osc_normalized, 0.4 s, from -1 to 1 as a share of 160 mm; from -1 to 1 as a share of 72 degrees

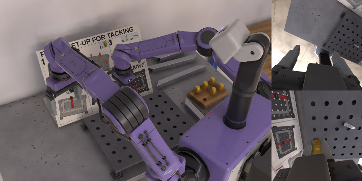R 589 -64 160, -1 -1 -100, -99 13 1, 24. L 519 276 376, 0 0 -100, 0 -100 0, 94. Base. Camera -244 767 1226, 50 -55 -66, -72 -69 3

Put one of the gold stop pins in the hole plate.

[0.080, 0.141, -0.238, 0.000, 0.000, 0.000, 1.00, 0.000, 0.000, 0.000, 0.000, 0.000, 0.000, -1.00, 0.000, 0.000, 0.000]
